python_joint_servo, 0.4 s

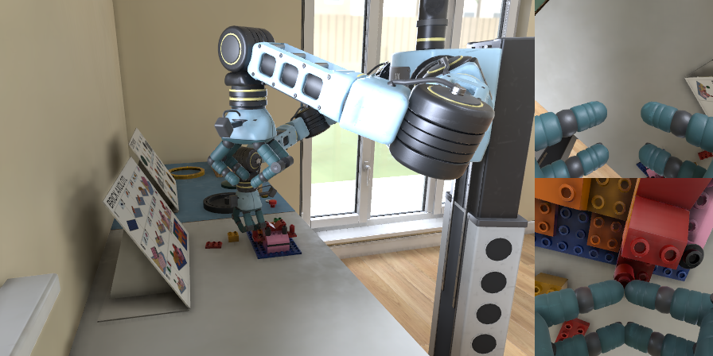R joints 61 22 -85 77 -115 79 114, 487 -83 51, -1 -1 -100, -54 84 0, 0, tips 19 -8 108, 19 8 108, -19 6 108, -19 -5 108. L joints 63 71 -46 112 -92 110 18, 422 340 318, 0 1 -100, 94 -34 0, 22, tips 19 19 109, 19 -19 109, -19 -19 109, -19 19 109. Torso joints 711. Base. Camera 337 970 511, 9 -96 -27, -100 -8 -1
right.servo_j([1.066, 0.390, -1.482, 1.352, -2.006, 1.377, 1.991])
right.gripper.move(0.000)
right.move_thumb(0.019, -0.008, 0.108)
right.move_index(0.019, 0.008, 0.108)
right.move_middle(-0.019, 0.006, 0.108)
right.move_ring(-0.019, -0.005, 0.108)
left.servo_j([1.097, 1.242, -0.809, 1.956, -1.603, 1.914, 0.307])
left.gripper.move(0.022)
left.move_thumb(0.019, 0.019, 0.109)
left.move_index(0.019, -0.019, 0.109)
left.move_middle(-0.019, -0.019, 0.109)
left.move_ring(-0.019, 0.019, 0.109)
torso.move(0.711)
base.move(0.000, 0.000, 0.000)

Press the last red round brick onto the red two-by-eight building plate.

right.servo_j([1.069, 0.399, -1.479, 1.369, -2.007, 1.379, 1.997])
right.move_thumb(0.019, -0.002, 0.106)
right.move_index(0.019, -0.003, 0.100)
right.move_middle(-0.019, -0.002, 0.102)
right.move_ring(-0.019, 0.002, 0.102)
left.servo_j([1.097, 1.246, -0.807, 1.960, -1.600, 1.914, 0.307])
